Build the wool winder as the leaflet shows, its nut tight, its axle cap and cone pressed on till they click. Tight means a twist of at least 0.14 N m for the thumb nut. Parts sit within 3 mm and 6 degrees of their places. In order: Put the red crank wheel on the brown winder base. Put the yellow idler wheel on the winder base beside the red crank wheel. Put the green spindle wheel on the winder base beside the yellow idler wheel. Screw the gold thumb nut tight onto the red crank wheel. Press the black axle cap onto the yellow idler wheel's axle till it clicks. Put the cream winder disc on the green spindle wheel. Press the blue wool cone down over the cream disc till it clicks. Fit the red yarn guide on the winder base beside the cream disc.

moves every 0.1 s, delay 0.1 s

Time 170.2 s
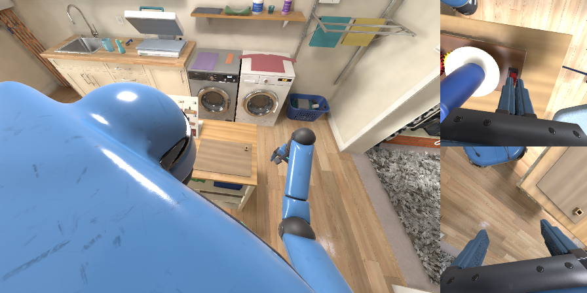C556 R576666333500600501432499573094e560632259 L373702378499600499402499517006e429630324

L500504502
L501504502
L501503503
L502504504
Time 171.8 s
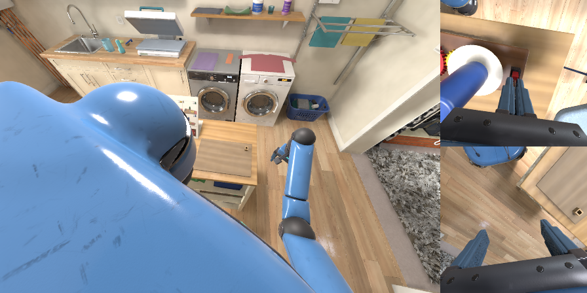C556 R576666333500600501432500573094e560632259 L374702379498600499402499517006e431630324

L500504496
hold
L500504495
L500504494
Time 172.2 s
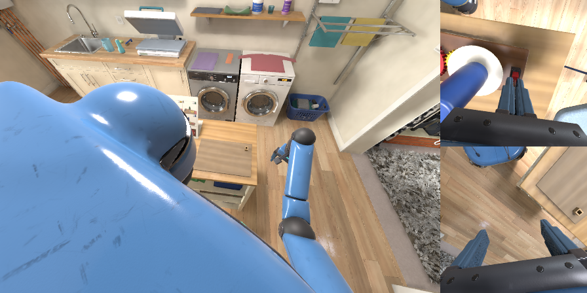C556 R576666333500600500432500573094e560632259 L374702378499600500402499517006e431631322

L499504493
L498504493
L497504494
L500504497
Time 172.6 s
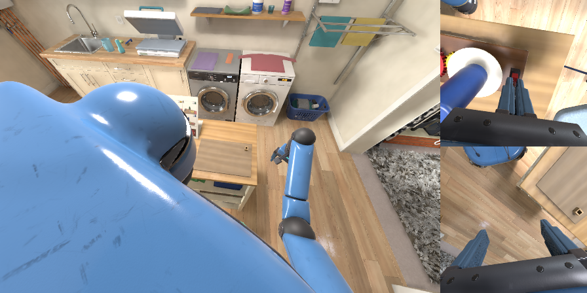C556 R576666333500600500432500573094e560632258 L373702377499600500402499517006e430631322

L502503499
hold
L501504499
L501504499499501500500
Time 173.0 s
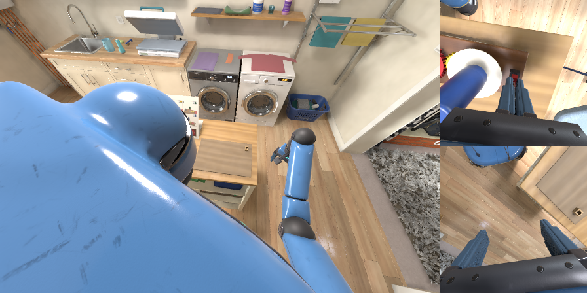C556 R576666333500600500432500573094e560632259 L374702377499600499402499517006e431631322

L500504499
L498504499
hold
L498504500
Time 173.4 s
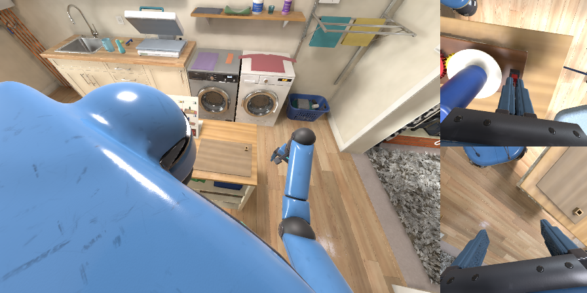C556 R576666333500600501432499573094e560632259 L373702378499600499402499518006e430631323

L497504500
hold
L498504501
hold
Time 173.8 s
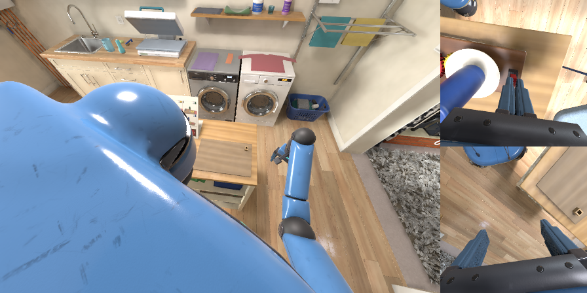C556 R576666333500600501432499573094e560632259 L373702378499600499402499518006e429630324

L499503502
L499503503
L498504503
L498504504
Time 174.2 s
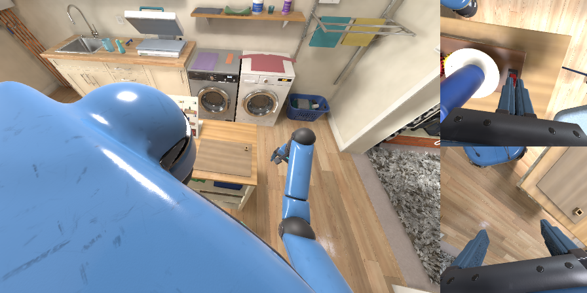C556 R576666333500600501432499573094e560632259 L372702378499600498402499518006e429629325

L499503505
L499503506
L499504507
L499504508
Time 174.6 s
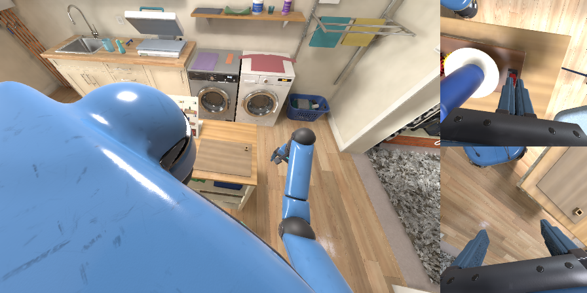C555 R576666333500600501432499573094e560632259 L372702379499600497402500518006e428628326

L500503508
L500503508503500500500
L501503509
hold
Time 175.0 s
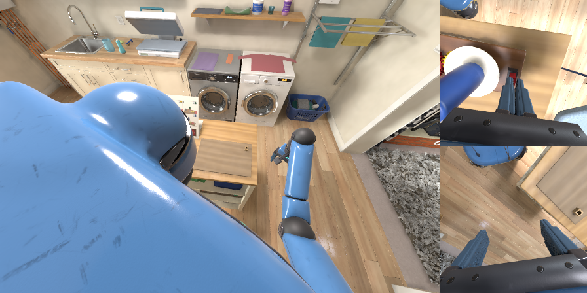C555 R576665333500600501432499573094e560632259 L373702380499600496402500518006e428627327

L501504506
L501503504
L501503502
L501503501
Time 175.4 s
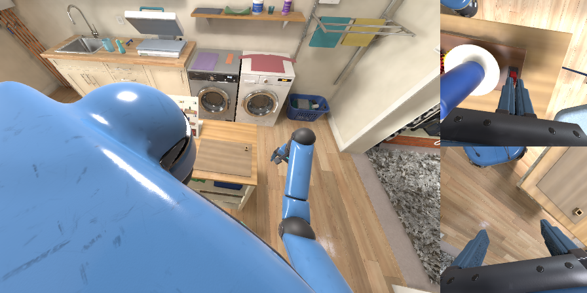C556 R576666333500600501432499573094e560632259 L373702380499600497402499518006e429628326

L501504500
L500503500
L500503499
L501504500
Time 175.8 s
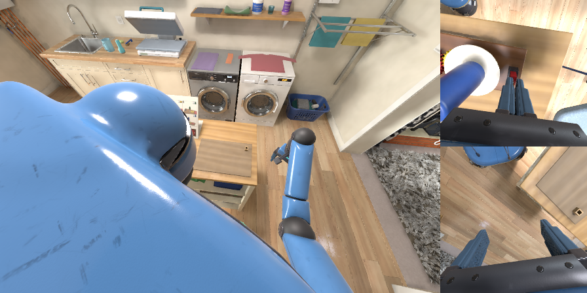C556 R576666333500600501432500573094e560632259 L373702379499600499402499518006e429629325

L502504501
hold
L503504501
L503504501
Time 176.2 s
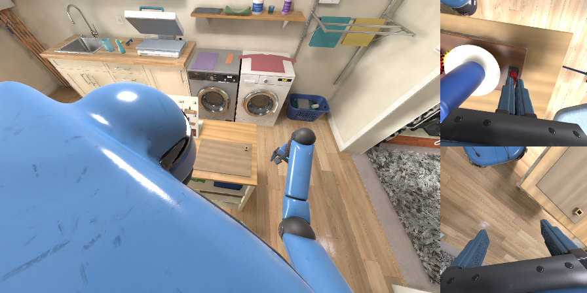C556 R576666333500600501432499573094e560632259 L373702379499600499402499518006e429629325

L503504501
L504504501
hold
L502504501500501499500
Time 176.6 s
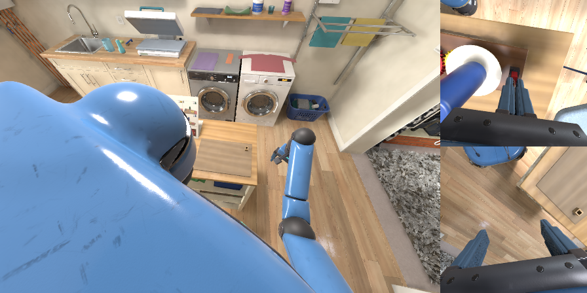C556 R576666333500600501432499573094e560632259 L374702379499600499402499518006e430630324

L503503501
L503504500
hold
L502504499
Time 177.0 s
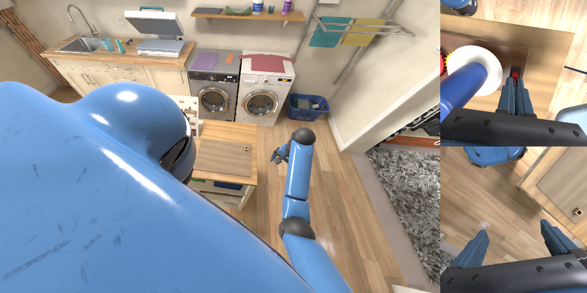C556 R576666333500600501432500573094e560632259 L374702379499600499402499519006e430630324

L503503498
hold
L502504497
L502504496
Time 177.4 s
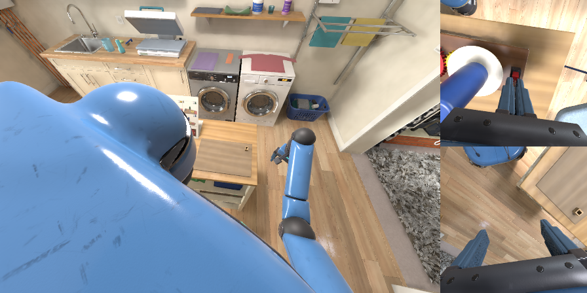C556 R577666333500600500432500573094e560632259 L375702379499600499402499519006e431631323

L502504495
L501504494
L501504493
L501504493
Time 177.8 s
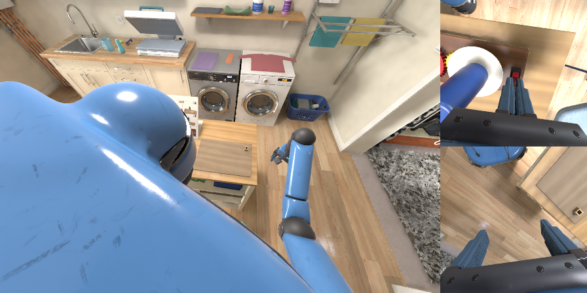C556 R576666333500600500432500573094e560632258 L374702378499600501402499519006e431632322

L500504493
L499504492
L499504492
L499504493
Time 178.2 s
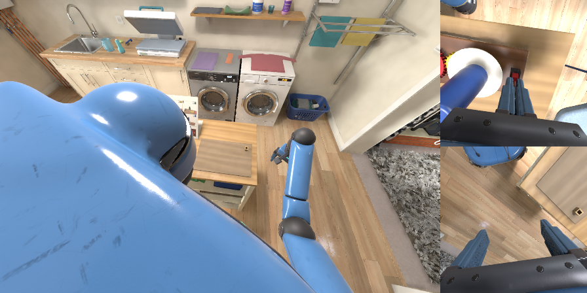C556 R576666332500600500432500573094e560632258 L374702377499600501402499519006e431632321

L498504493
L498504495
L498504497
L499504498
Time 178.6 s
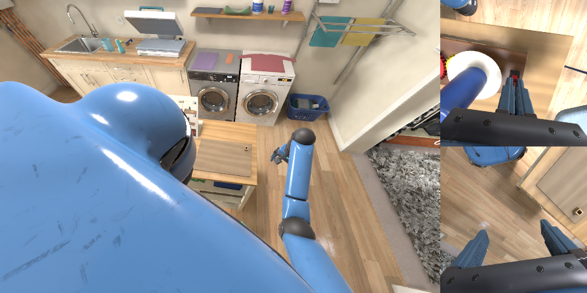C556 R576666333500600500432500573094e560632259 L373702377499600500402499519006e430632322

hold
L500504498499499500500
L500504499
hold
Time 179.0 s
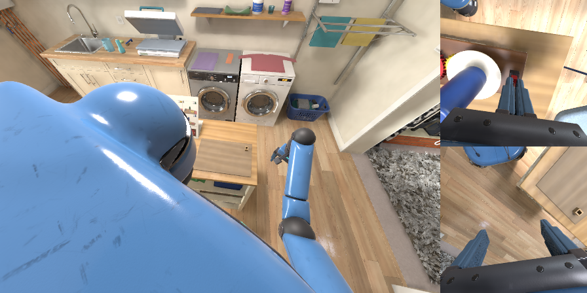C556 R576666333500600500432500573094e560632259 L373702377499600499402499518006e430631322

L499504499
L498504500
L497504501
L497504502
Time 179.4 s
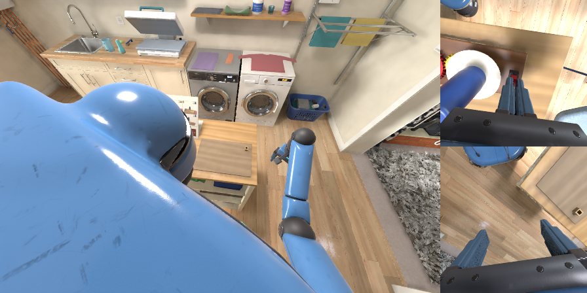C556 R576666333500600501432499573094e559632259 L373702377499600498402500518006e429630324

hold
L499504502
L498504504
hold
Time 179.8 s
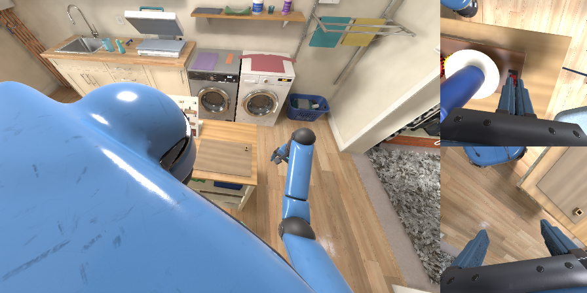C556 R576666333500600501432499573094e560632259 L372702378499600498402500518006e429629324

L499503505
L499503506
L499504507
L499504508
